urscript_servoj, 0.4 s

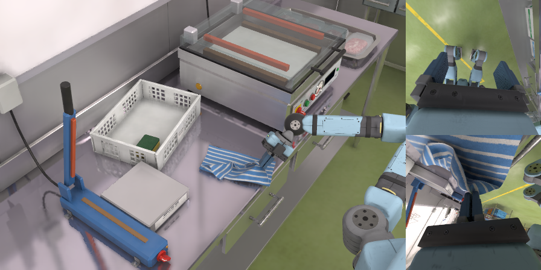R joints 77 140 -84 120 132 -53 74, 225 -678 931, 63 26 -73, -76 39 -52, 3. L joints 89 9 -65 86 87 -115 76, 575 -14 1031, 0 0 -100, 0 -100 0, 94. Torso joints 120. Camera 609 420 2071, -11 -74 -66, -99 15 1
servoj([1.3426, 2.4452, -1.4743, 2.0990, 2.3045, -0.9286, 1.2994]) # right
rq_move(248) # right
servoj([1.5491, 0.1573, -1.1272, 1.4999, 1.5143, -2.0084, 1.3252]) # left
rq_move(0) # left
set_torso([0.120])

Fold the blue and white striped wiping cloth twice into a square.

servoj([1.3448, 2.4518, -1.4748, 2.0985, 2.3059, -0.9343, 1.2939]) # right
rq_move(255) # right
